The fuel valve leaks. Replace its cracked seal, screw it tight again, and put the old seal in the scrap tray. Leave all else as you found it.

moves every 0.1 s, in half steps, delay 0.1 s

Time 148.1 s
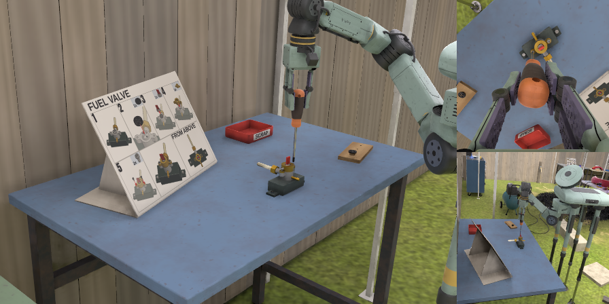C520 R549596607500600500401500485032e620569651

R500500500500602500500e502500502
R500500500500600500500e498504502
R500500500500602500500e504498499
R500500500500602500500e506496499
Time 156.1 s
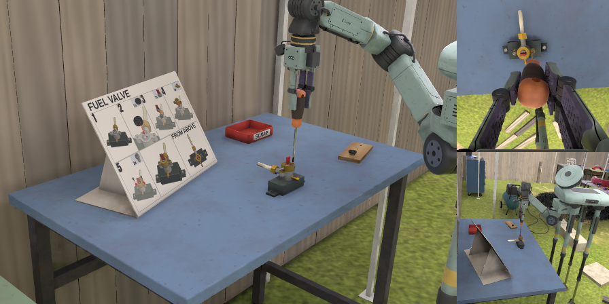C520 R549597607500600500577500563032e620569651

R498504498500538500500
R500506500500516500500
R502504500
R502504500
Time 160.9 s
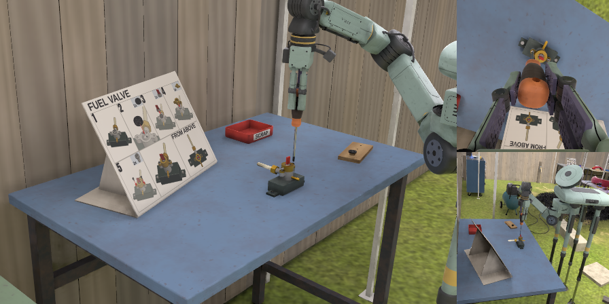C520 R549596606500600500465500406032e619569651

R498500500500602500500e496504501
R500498498500600500500e494506501
R500498500500602500500e498502500
R500500502500602500500e502500502
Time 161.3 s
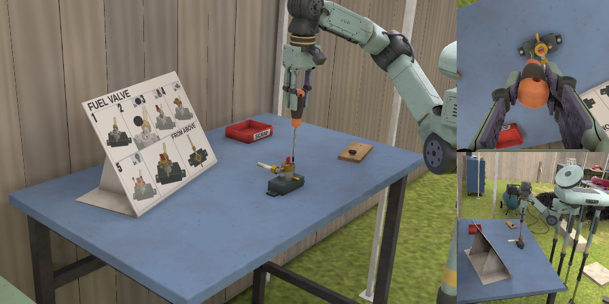C520 R549596606500600500410500457032e619569651

R502500502500602500500e502498500
R502500500500604500500e504496499
R500500500500602500500e502498500
R500500500500600500500e497504503
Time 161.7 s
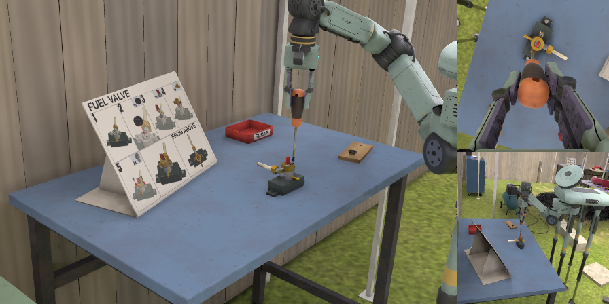C520 R549596607500600500406500533032e620569651

R500500500500602500500e497506503
R500500500500600500500e503496497
R500500500500602500500e503496497
R500498500500600500500e500500500
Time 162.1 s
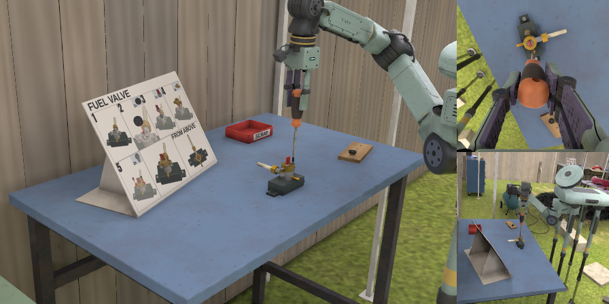C520 R549596607500600500455500589032e620569651

R500498500500602500500e500500500
R500500500500602500500e500500500
R502500500500602500500e498504502
R502500500500600500500e497506503
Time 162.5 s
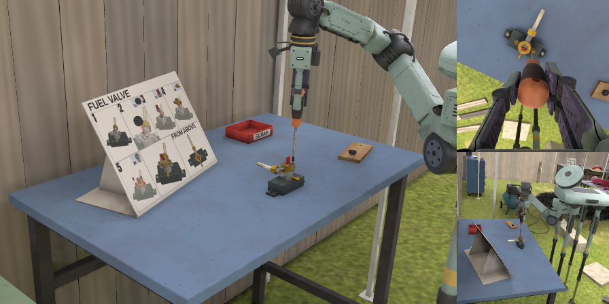C520 R549596607500600500531500595032e620569651

R500500498500600500500e503494497
R500500498500594500500e502498500
R500500500500568500500e500502502
R500502500500538500500
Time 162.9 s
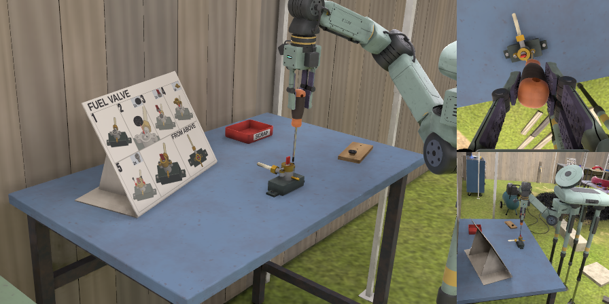C520 R549596606500600500586500552032e620569651

R500504500500518500500
R500506500
R500506500
R500504500500498500500
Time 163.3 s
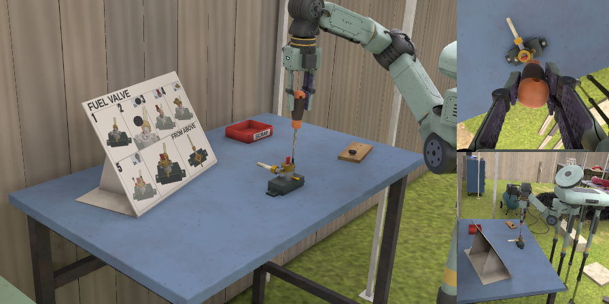C520 R549597607500600500591500541032e621569651

R500504500500488500500
R500502500500472500500
R500502500500440500500
R500502500500412500500e476534513
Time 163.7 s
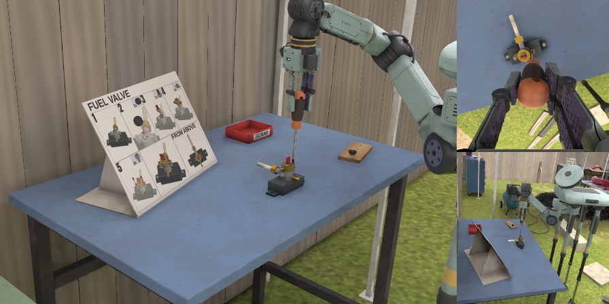C520 R549598607500600500583500555032e620570652

R500502500500400500500
R500502500500398500500
R498502502498396500500e479530507
R498502502498396500500e495510503
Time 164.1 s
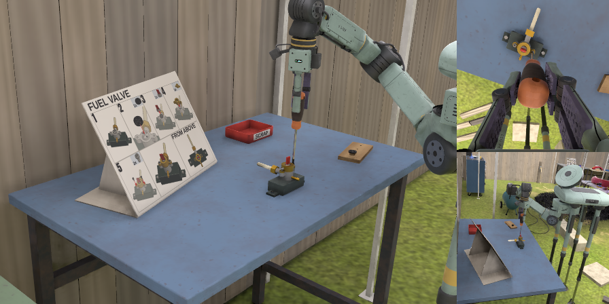C520 R549598607500600501523499597032e614578654

R500502500500394500500e500504502
R500502498500398500500e500502500
R498502500500398500500e500500500
R498502500498396500500e500500502
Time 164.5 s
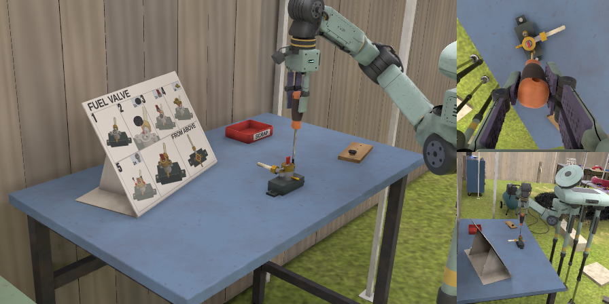C520 R549598607500600501447499585032e613579655

R498502500500396500500e502500502
R500502500500402500500e500502500
R500502500500440500500
hold
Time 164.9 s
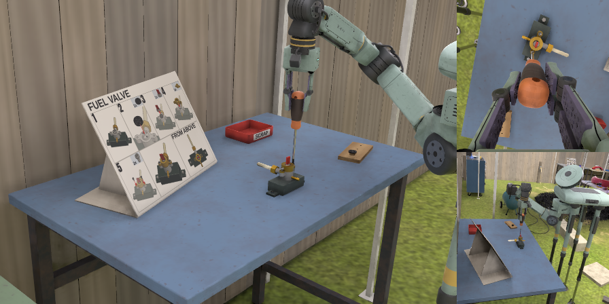C520 R549598607500600500404500529032e613579655

hold
R500502500500500500500
hold
hold
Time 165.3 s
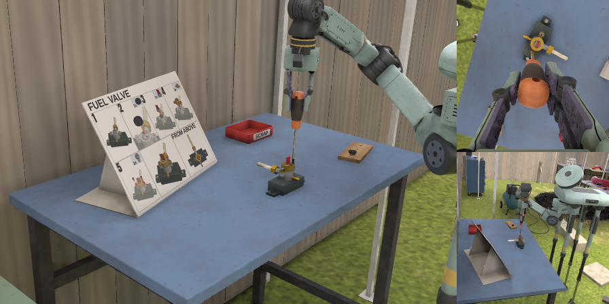C520 R549598607500600500403500525032e612580655

R500502498500462500500e504496499
R498502498500420500500e504496499
R498502500500406500500e502498500
R500502500500404500500e500500502
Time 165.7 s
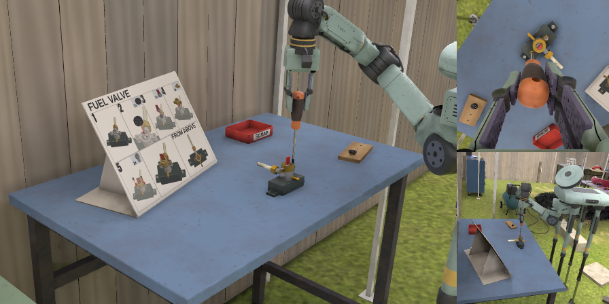C520 R549598607500600500401500486032e613579655

R500502500500404500500e500500502
R500502500500404500500e500500500
R500502500500404500500e500502500
R500502500500404500500e500500500
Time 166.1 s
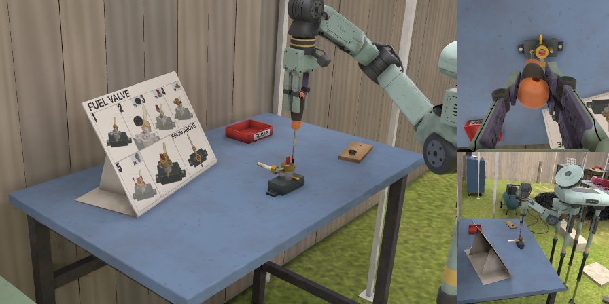C520 R549598607500600500435500424032e613579655

R500502500500402500500e500498500
R500502500500406500500e500500500
R500502500500404500500e500500500
R500502500500408500500e500500500
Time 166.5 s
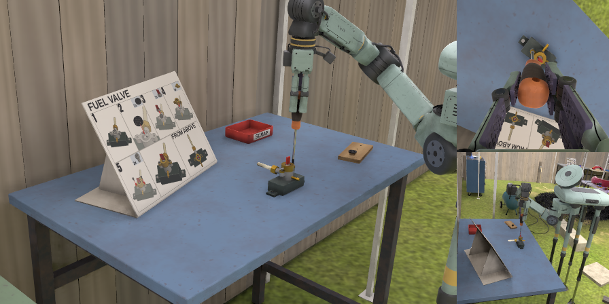C520 R549598607500600500503500400032e613579655

R500500500500428500500e500498498
R500500500500454500500e500498498
R500498500500482500500
R500498500500504500500
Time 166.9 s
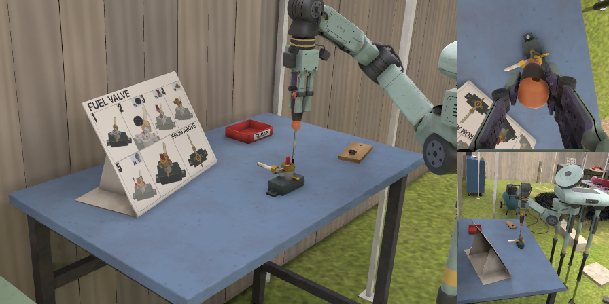C520 R549598606500600500547500412032e613579655

R500494500500508500500
R500492500500506500500
R500492500
R500494500
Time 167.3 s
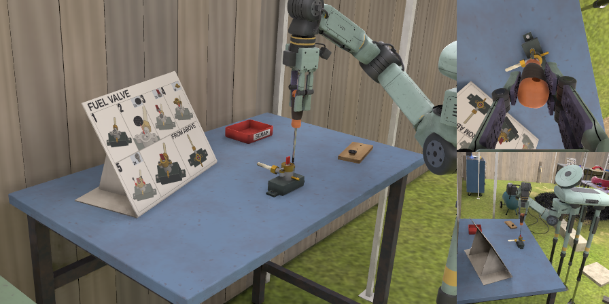C520 R549597606500600500543500410032e613578654

R500496500
hold
hold
R500494498
R502488498e505486495
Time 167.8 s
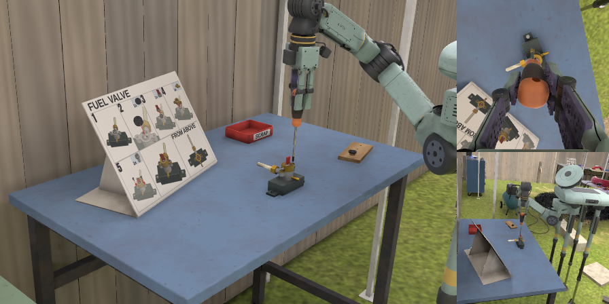C520 R549596607500600500543500410032e613578654

R502486498e507484494
R502486498e505486493
R502486498e505486493
R501484496e505486493
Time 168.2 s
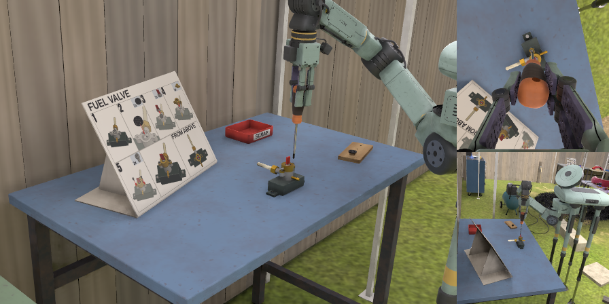C520 R549593606500600500543500410032e614575653

R507484494501502504500
R515486493500504510500
R520486490499506515500
R524486487497506517500
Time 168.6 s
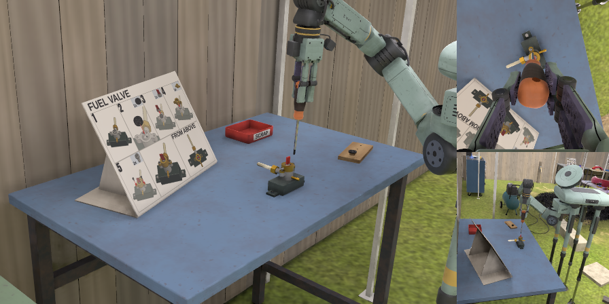C520 R551590605496600500542502409032e617572652

R525488484498506521500
R522492481496506521500
R519494475496506521500
R516498472496506521500
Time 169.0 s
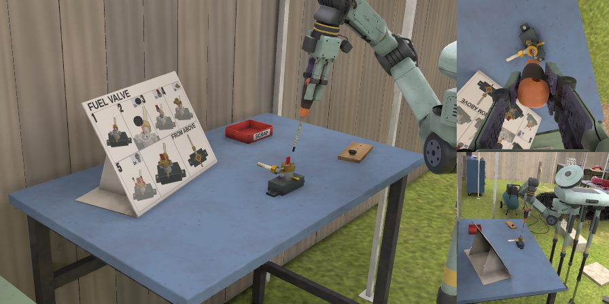C520 R556588601481598499537507407032e624573655

R516502468497508523500
R513506465495508524500
R510510459495506524500
R504512454495506524500
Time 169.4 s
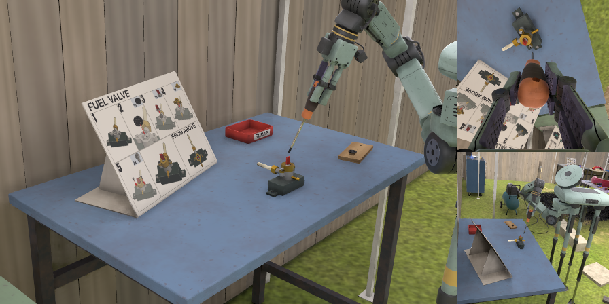C520 R559588594463593499530510405032e630574658

R499516447495506526500
R494522444495506526500e478512503
R490526443493506526500e455522501
R483530438493504526500e444520496
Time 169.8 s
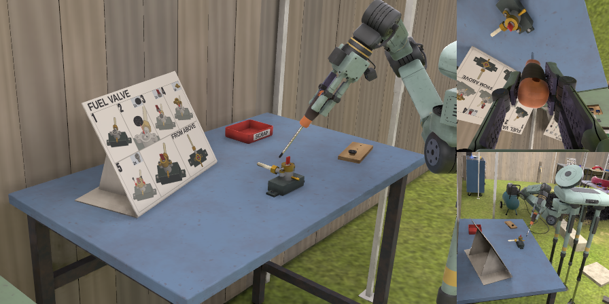C520 R559592583446584499522513403032e630575658

R478534433493504526500e432516486
R474540428493506526500e422512478
R472542426493504526500e411512468
R470544425493504526500e403514457
